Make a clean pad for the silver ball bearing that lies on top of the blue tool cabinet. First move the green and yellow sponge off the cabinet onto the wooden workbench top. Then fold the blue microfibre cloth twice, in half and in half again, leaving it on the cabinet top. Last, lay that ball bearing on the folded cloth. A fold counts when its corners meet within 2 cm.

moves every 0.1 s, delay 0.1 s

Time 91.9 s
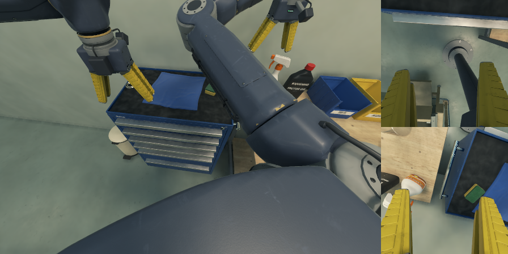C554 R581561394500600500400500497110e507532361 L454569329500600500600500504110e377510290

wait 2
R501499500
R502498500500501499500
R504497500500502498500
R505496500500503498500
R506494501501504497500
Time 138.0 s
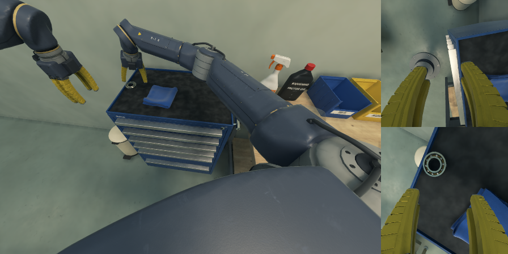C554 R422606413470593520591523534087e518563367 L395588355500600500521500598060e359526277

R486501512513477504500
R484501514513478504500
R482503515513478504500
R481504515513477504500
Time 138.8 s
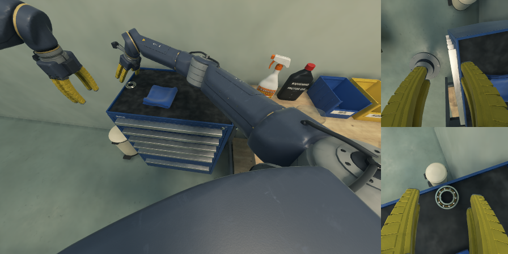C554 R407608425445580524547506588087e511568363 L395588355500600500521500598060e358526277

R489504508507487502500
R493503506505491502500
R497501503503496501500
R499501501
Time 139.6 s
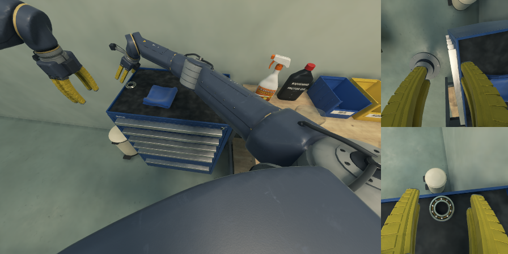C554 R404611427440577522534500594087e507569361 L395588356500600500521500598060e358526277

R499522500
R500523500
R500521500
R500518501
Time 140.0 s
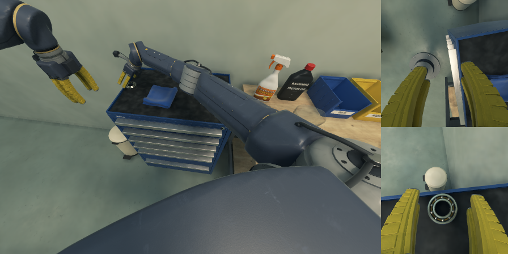C554 R404621427439577521533500594087e506574359 L395588355500600500521500598060e358526277

R500512501
R500508499
hold
R500501500
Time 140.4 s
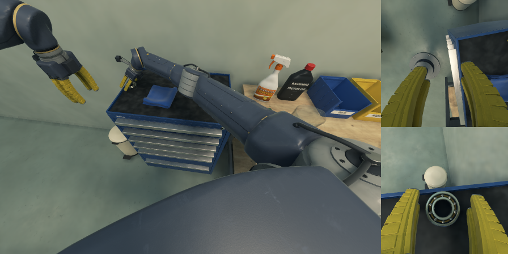C554 R404624427439576522534500594087e505576359 L395588355500600500521500598060e358526277

hold
hold
R500500500500500500460
hold
hold
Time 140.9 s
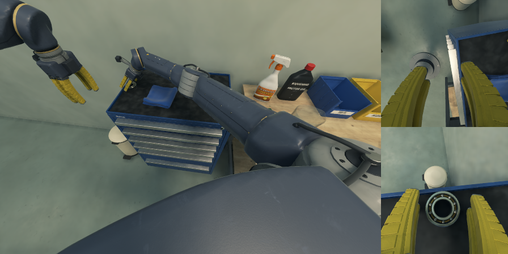C554 R404624427439576522534500594083e505576358 L395588356500600500521500598060e358526277

hold
hold
hold
hold
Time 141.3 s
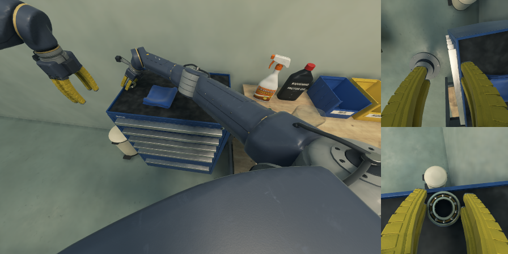C554 R404624427439576521534500594064e505576359 L395588356500600500521500598060e358526277

hold
R499493500
R500483500
R503473499
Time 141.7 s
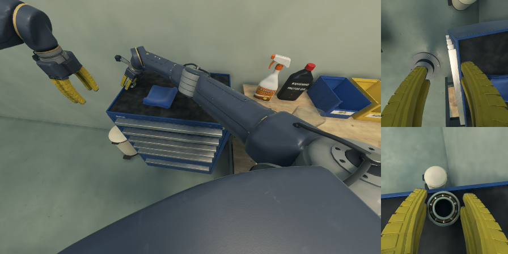C554 R404621427439576522534500594064e506575359 L395588355500600500521500598060e359526277

R506469497
R510473495500500500500
R511480492
R508489494e514502505
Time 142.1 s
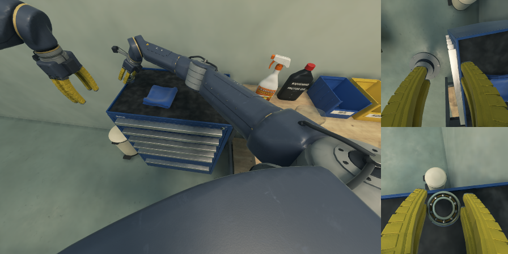C554 R407610425439576522534499594064e515571364 L395588355500600500521500598060e358526277

hold
R500500500
hold
hold
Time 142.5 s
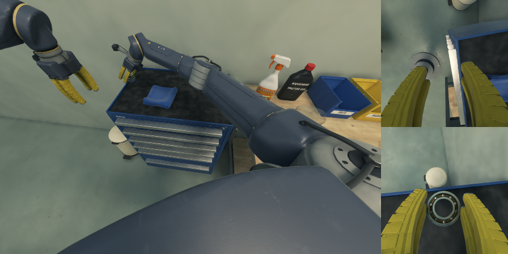C554 R408609425439576522534500594064e515572364 L395588355500600500521500598060e358526277

hold
R511499494
R523498487
R536498481
R542498476
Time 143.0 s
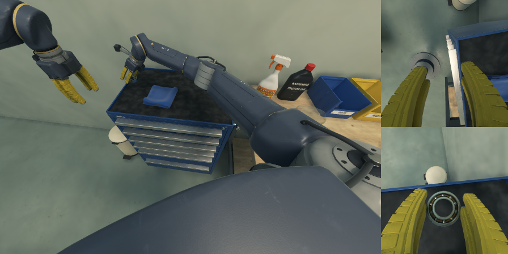C554 R414609421439576523534499594064e529575368 L395588355500600500521500598060e358526277

R547497473
R548498473
R548498474
R547500475
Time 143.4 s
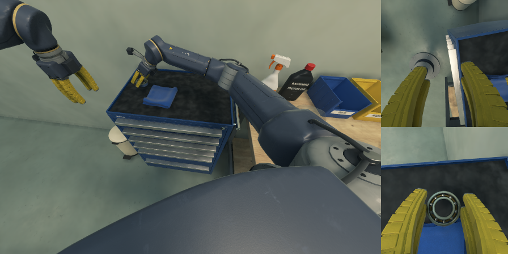C554 R435608410439576523534499594064e555578370 L395588355500600500521500598060e358526277

R545504477
R541511480
R528520486
R515525492
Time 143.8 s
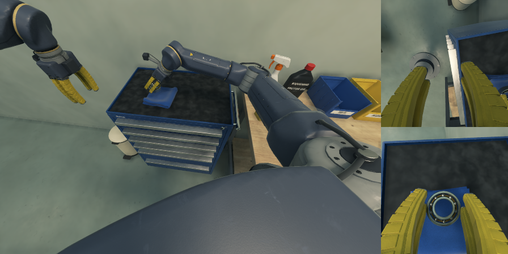C554 R453611401439576523534500594064e573582368 L395588355500600500521500598060e358526277

R505522496
R501515498
R500507499
hold
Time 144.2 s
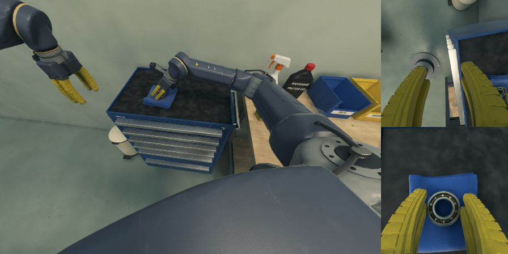C554 R455620399439576522534500594064e574586367 L395588355500600500521500598060e358526277

hold
R499501500500500500520
hold
hold
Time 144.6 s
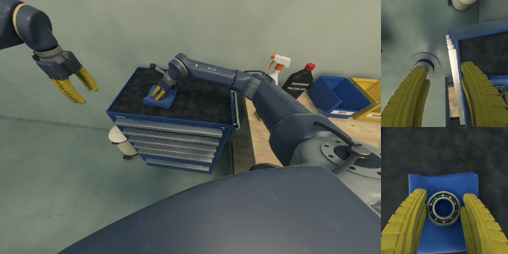C554 R455620399439576522534500594064e574586367 L395588356500600500521500598060e358526277

hold
hold
hold
hold
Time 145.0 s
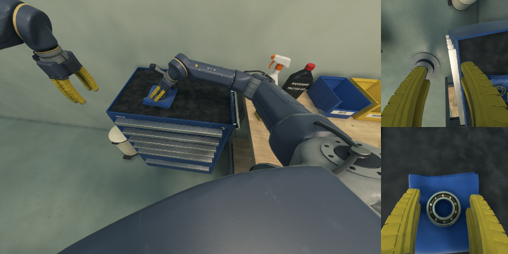C554 R455620399439576522534500594084e574587367 L395588356500600500521500598060e358526277

hold
R500494500
R501484500
R504471499
R509460496
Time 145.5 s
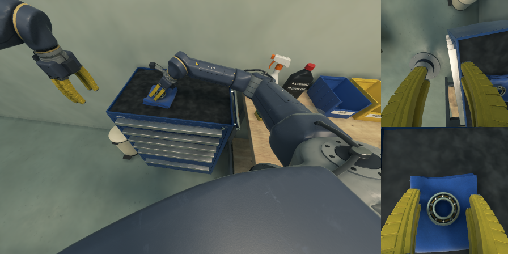C554 R455615399439576522534500594084e575583368 L395588355500600500521500598060e358526277

R518458491
R530466485
R539475481
R544482480
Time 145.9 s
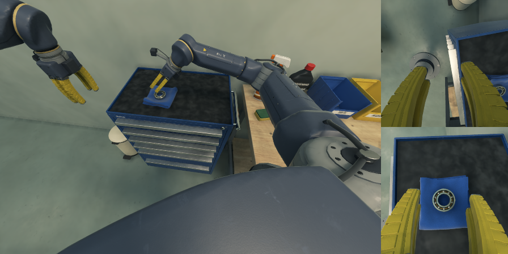C554 R465599394439576522534499594084e586574367 L395588356500600500521500598060e358526277

R544484480
R543485480
R540486483
R535488485
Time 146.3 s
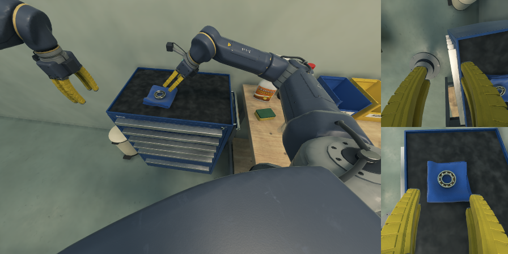C554 R484592386439576523534499594084e605570361 L395588355500600500521500598060e358526277

R528491488
R521493491
R514496494
hold
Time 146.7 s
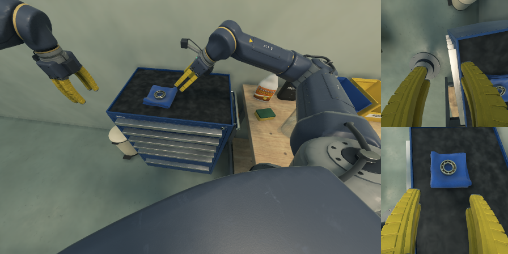C554 R495588381439576522534500594084e614567356 L395588355500600500521500598060e358526277

hold
hold
hold
hold
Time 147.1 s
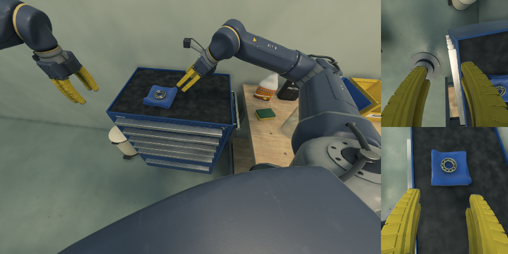C554 R496588381439576522534500594084e614567356 L395588355500600500521500598060e358526277

hold
hold
hold
hold
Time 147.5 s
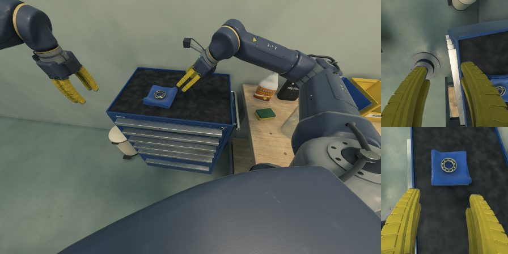C554 R496588381439576522534500594084e614567356 L395588355500600500521500598060e358526277

hold
hold
hold
hold
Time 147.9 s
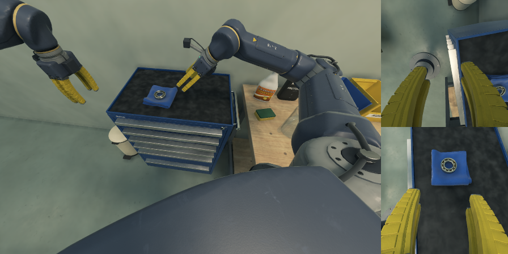C554 R496588381439576522534500594084e614567356 L395588355500600500521500598060e358526277

done
